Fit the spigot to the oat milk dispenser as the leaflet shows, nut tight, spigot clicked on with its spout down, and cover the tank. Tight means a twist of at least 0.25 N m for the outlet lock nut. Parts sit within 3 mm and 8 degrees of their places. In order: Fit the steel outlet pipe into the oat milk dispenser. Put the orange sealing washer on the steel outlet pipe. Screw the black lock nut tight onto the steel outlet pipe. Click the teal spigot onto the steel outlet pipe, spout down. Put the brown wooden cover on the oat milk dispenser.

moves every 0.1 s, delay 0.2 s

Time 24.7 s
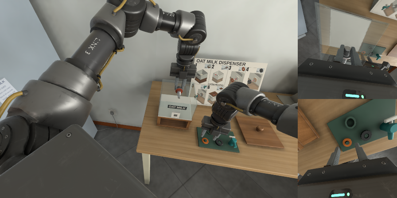C545 R575651330500600500594500467046e594557278 L538607373499600493599500483021e483520356

R500511500 L499536497
L499532497
L500525497
R500500500500500500460 L500517498
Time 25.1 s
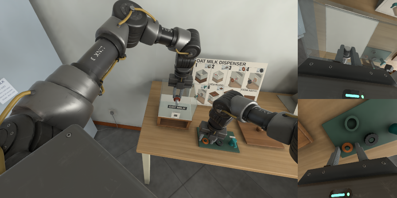C545 R575660330500600500594500467046e592563278 L537622372499600493599500484021e483529358

R500500500500500500460 L500509498
R500500499500500500460
R500500499500500500490
R500500500500500500490
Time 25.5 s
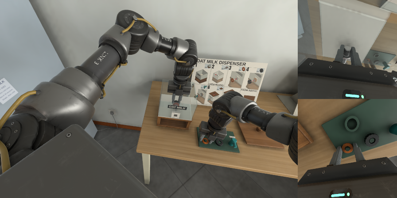C545 R575660330500600500594500467033e592564278 L537630372499600493599500484021e484535359

R500500500500500500490 L500500500
hold
hold
hold
hold
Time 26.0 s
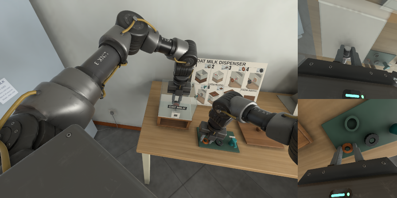C545 R575660330500600500594500467032e592564278 L537630372499600493599500484021e484535359

R500495500
R500490500
R500482500
R498477499501499500500
R496476500504498501500 L499499499
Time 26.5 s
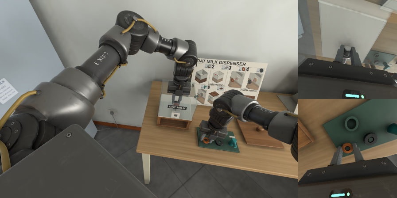C545 R575658330500600500594500467032e593562278 L537630372499600493599500484021e484535359

R492481500508496502500 L499499498
R488486500513494503500 L500499497
R484490500516493503500 L500499497
R483492500519493503500 L500499496499501501500
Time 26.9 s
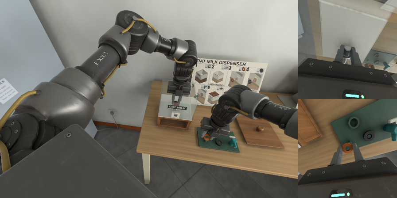C545 R573649330499600508595504470032e598557276 L537630371499600493599500484021e484535359

R482492500519493503500 L499499496
R482492500520494503500 L499500496500500500500
R482491500520495503500 L499500496
R482491500520496502500 L499499495
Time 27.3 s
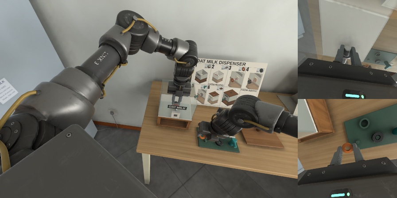C545 R565645331493593536598514483032e611558267 L537630370498600492599501483021e484535359

R483491501520497502500 L499499495
R484491500520498501500 L499499495
R484491500520499501500 L499500495
R484490500520499500500 L500500496
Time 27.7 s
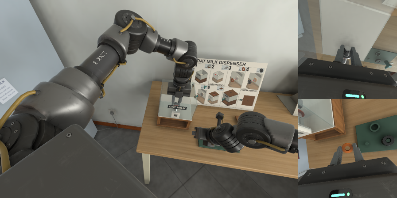C545 R559642331489582557598519492032e617562263 L536630368499600493599500483021e483534360

R483491500520500500500e506527487 L500500497
R483491501521501500500
R483492502520502500500e499540486
R485493503518504499500e492544489
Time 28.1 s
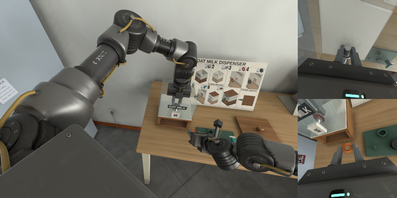C545 R552638331488563576598521498032e620570257 L536630367499600493599500483021e482534360

R486494504517504499500e483544495
R486495504516504499500e474543501
R486495505516505499500e464546504
R485495506517506498500e456552502
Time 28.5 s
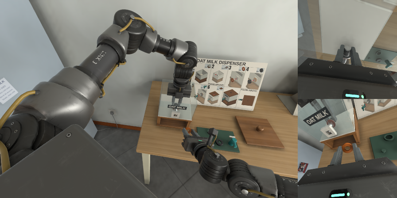C545 R546635332493544589598520498032e617586253 L536630367498600493599500483021e482534360

R482494507518508497500e447559496
R480493507519509497500e441562489
R478493506519511497500e437557485 Le501496499
R479493506518511497500e438546486 L499499499
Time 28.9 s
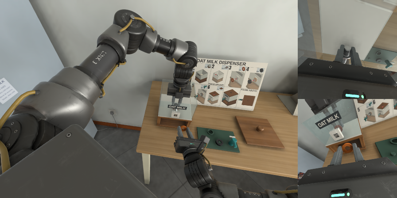C545 R540633334501524597598519494032e602605253 L536630367498600493599500483021e482534360

R483493507514509497500e450530490
R488496507510506498500e466518494
R494497506505503499500e481509495
Re492506495
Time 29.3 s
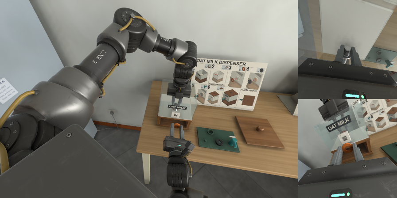C545 R533631337515503599597518485032e580623248 L536630367499600493599500483021e483533360

R500499501
R500500500
hold
hold
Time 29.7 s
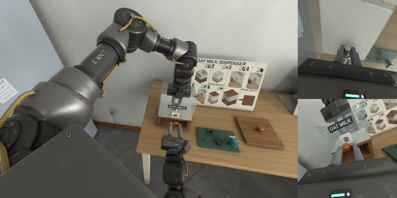C545 R532631338516500599597518484032e575626247 L536630367498600493599500483021e483533360

hold
R500499500
R500498500e498503496 L500500499
R500496499e498505494 L500501498
R500496499501500500500e497505493 L499501496
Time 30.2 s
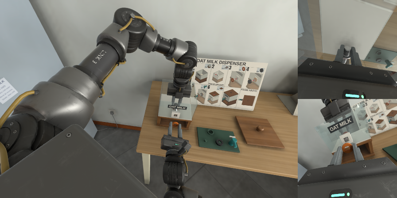C545 R532631338516500599597518484032e575626247 L536630367499600493599500483021e483533360

R500495499e498504495 L499500495
R500495500e498504495 L499499494
R500496500e498505495 L499500493499499500500
R501497501e497504494 L499499493
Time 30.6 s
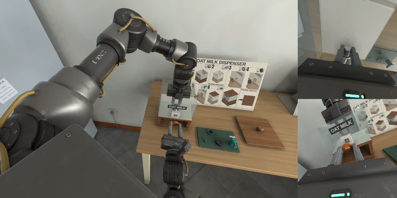C545 R532629338516500599597518484032e574629244 L536630365499600493599500483021e482533360

R501499501500500499500e497504494 L499500494
R501499502e497504495 L499499494
R500500502e497505495 L499500494
R500500502e496504495 L499499494
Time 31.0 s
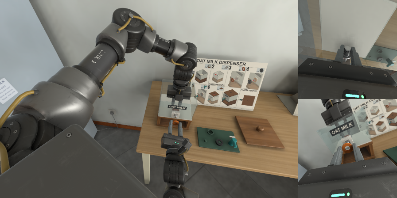C545 R532628338517500599597517484032e573630242 L536630363499600492599500484021e482533360

Re497503495 L499500494
L499500493
L499500493
L499499494
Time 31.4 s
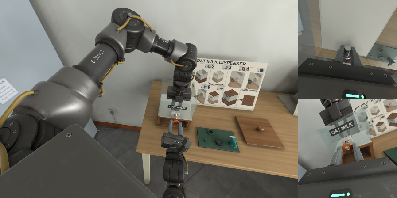C545 R532628339517500599597517484032e572631240 L535630361499600492599500484021e481533360

L499499495
L499499496
L500500496
L500500497
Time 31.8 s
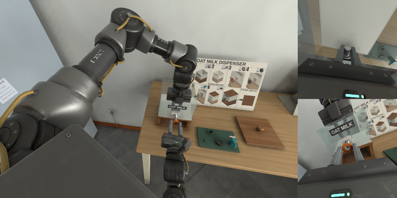C545 R532628339516500599597517484032e572632240 L535630358499600492599500484021e481533360

L500500497
hold
R500499499
L500499499500500500500
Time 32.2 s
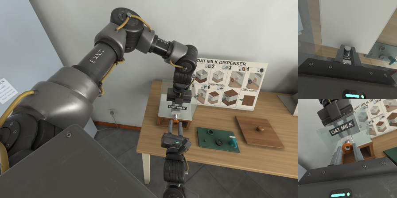C545 R532628339516500599597517484032e572632240 L535630357499600492599500484021e480533360

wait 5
R500500500 L500500499
hold
R501500501
R501500503
R501500505
R501500506500500501500
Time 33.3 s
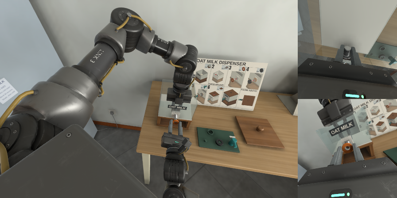C545 R532628340517500599597517484032e572631240 L535630358499600493599500484021e481533360

R501500505
R501500505
R501499505
R501499506
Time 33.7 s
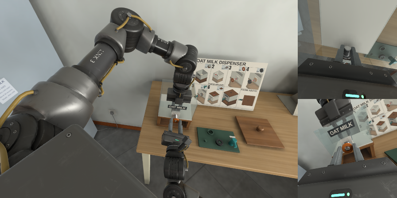C545 R532628342517500599597518484032e572631241 L535630358499600493599500484021e481533360

R501499506
R501500506
R501500505
R501500505
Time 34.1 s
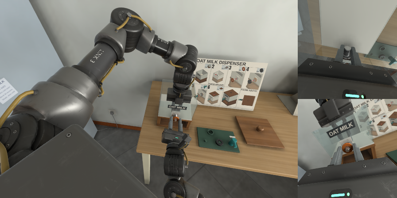C545 R533628344517500599597518484032e572630242 L535630358499600493599500484021e481533360

R501499505
R501499506
R501499505
R500500504
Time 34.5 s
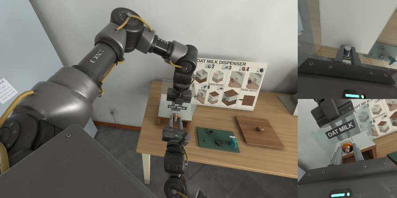C545 R533628347517500599597518484032e572629243 L535630358499600493599500484021e481533360

R500500502
R500500502
R501500502
hold
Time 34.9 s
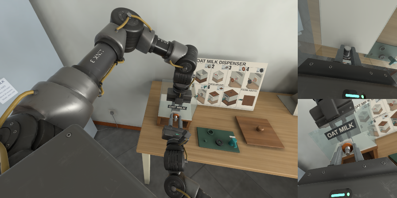C545 R533628348517500599597518484032e572629244 L535630358499600493599500484021e481533360

hold
hold
R500499500500500500515
hold
hold
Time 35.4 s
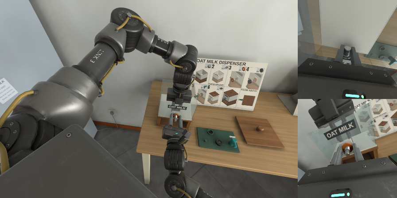C545 R534628349516500599597518484037e572629245 L535630358499600493599500484021e481533360

hold
R499500496
R498500490
R498500482499500500500
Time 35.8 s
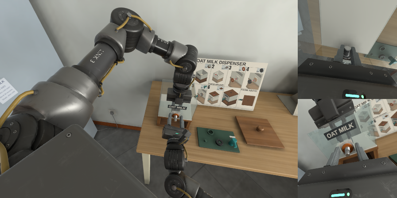C545 R534628349516500599597518484047e572628245 L535630358499600493599500484021e481533360

R499500474499499500500
R505501472496497500500
R515503476492494501500e536497487
R523503484488492501500
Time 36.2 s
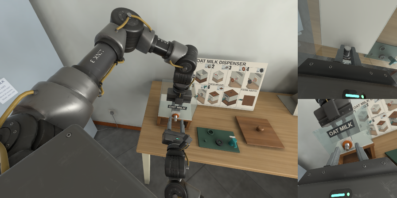C545 R534629340515502599597517485047e575631239 L535630358499600493599500484021e481533360

R528504489485490502500
R530504492483490502500
R529504492482490502500
R526504492482492501500e561455497
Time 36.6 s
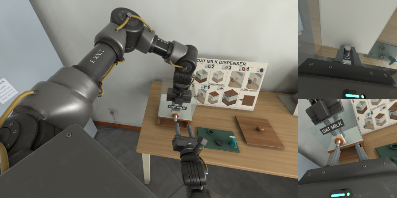C545 R542630335504519598598518493047e590627236 L535630358499600493599500484021e481533360

R523504492483493501500e555449502
R521504493483494501500e545448506
R522505494483495501500e535448511
R523507495482497501500
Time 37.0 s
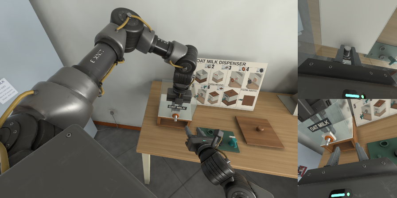C545 R551632332493541591598519499047e614611235 L535630358499600493599500484021e480533360

R523509496481497500500
R523510498479498500500
R524510499478499500500
R524510498477500500500
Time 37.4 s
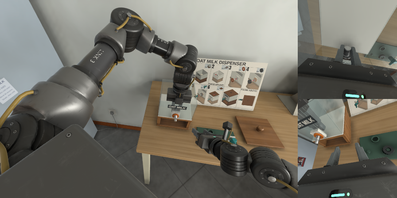C545 R560635330489561579598519500047e624594239 L535630358499600493599500484021e480533360

R524509497478501499500
R524508497478502499500
R523508497479504499500e491469524
R523508498479505499500e489470524
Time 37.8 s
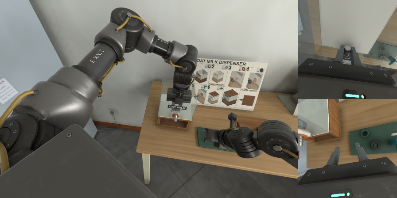C545 R570639329489581558598518494047e625581248 L535630358499600493599500484021e481533360

R523507498480505498500e486473524
R523507497480505498500e484472524
R523507496481507498500e481467526
R524507497481508497500e476469527
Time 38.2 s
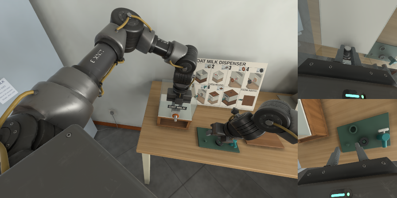C545 R579642329493594534598513483047e621571257 L535630358499600493599500484021e481533360

R524506497482508497500e473475526
R522504497484507497500e472483524
R516502498488506498500e476489517
R509501499493504498500e482492513
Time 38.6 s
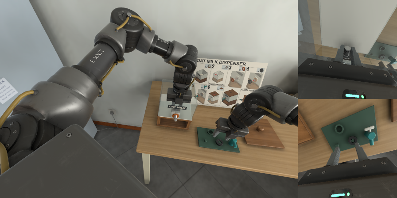C545 R589645327498600509596504471047e612559266 L535630357499600493599500484021e481533360

R504501499497502499500
hold
hold
hold
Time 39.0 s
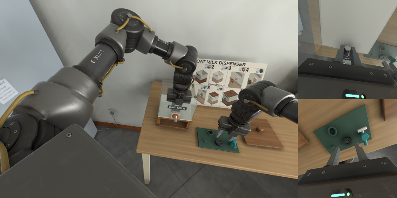C545 R592646327500600500594500466047e605556272 L535631358499600493599500484021e481534360

R500506500e498499502
R500513500e497503502
R500523500e495511502
R500529500e494518502
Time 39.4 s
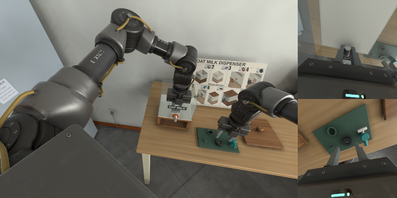C545 R592648327500600500594500466047e605556272 L535631358499600493599500484021e481533360

R500528500
R500520500
R501510499
R500504499
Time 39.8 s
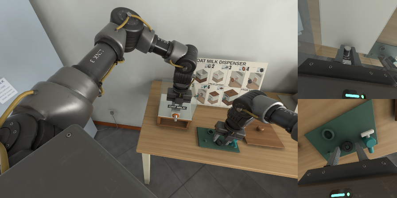C545 R592657327500600499594500466047e602561273 L535630357499600493599500484021e480533360

hold
hold
hold
R500500500500499500460
R500500500500499500460
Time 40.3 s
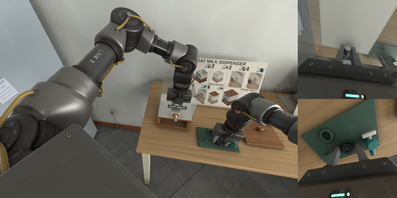C545 R592659327500600500594500466047e602563273 L535630358499600493599500484021e480533360

R500500500500500500460
R500499499500500500490
R500499499500500500490
R500500499500500499490
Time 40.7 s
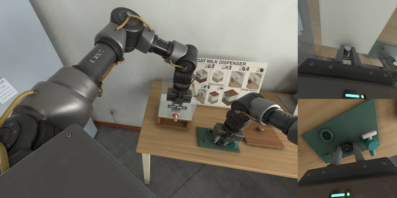C545 R592659327500600500594500467034e601563273 L535630358499600493599500484021e480533360

R500500500
hold
hold
hold
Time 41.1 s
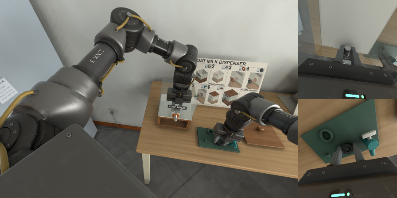C545 R592659327501600500594499467034e601563274 L535630358499600493599500484021e480533360

hold
R500495499
R500490499
R500481500501500501500
R499476500502500501500
